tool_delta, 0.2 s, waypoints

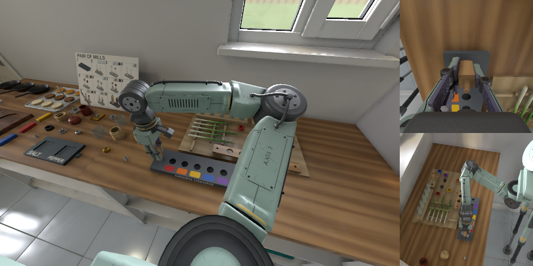R -165 434 325, 1 100 1, 24 -1 97, 23. Base. Camera 500, 0 71 71, 100 0 0

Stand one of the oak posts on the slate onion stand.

R500499501501500500477 B500500500
